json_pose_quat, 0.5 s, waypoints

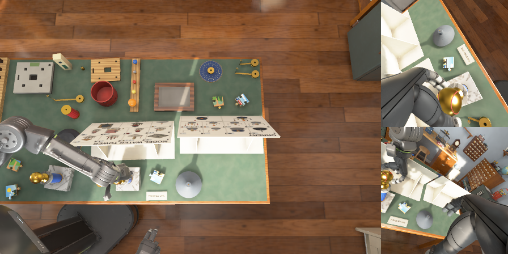R 400 -326 1197, 0 0 -100, 93 36 0, 72, tips 13 -4 105, 20 81 106, 6 82 105, -8 34 55, -18 33 50. L 442 -63 1024, -46 27 -84, -73 42 53, 57, tips 12 -4 104, 20 -74 105, 5 -74 105, -9 -34 55, -18 -33 50. Base. Camera 651 -281 2115, 14 14 -98, 70 -71 0
{"right": {"position": [0.400, -0.326, 1.197], "rotation": [0.001, 0.567, 0.824, 0.002], "gripper": 0.072, "thumb": [0.013, -0.004, 0.105], "index": [0.020, 0.081, 0.106], "middle": [0.006, 0.082, 0.105], "ring": [-0.008, 0.034, 0.055], "little": [-0.018, 0.033, 0.050]}, "left": {"position": [0.442, -0.063, 1.024], "rotation": [0.139, 0.480, -0.832, -0.241], "gripper": 0.057, "thumb": [0.012, -0.004, 0.104], "index": [0.020, -0.074, 0.105], "middle": [0.005, -0.074, 0.105], "ring": [-0.009, -0.034, 0.055], "little": [-0.018, -0.033, 0.050]}, "base": [0.000, 0.000, 0.000]}

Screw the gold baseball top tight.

{"right": {"rotation": [0.001, 0.567, 0.824, 0.001], "thumb": [0.012, -0.003, 0.105], "middle": [0.006, 0.081, 0.105]}, "left": {"position": [0.442, -0.060, 1.025], "rotation": [0.256, 0.886, -0.371, -0.106], "thumb": [0.012, -0.005, 0.104], "little": [-0.017, -0.032, 0.050]}}
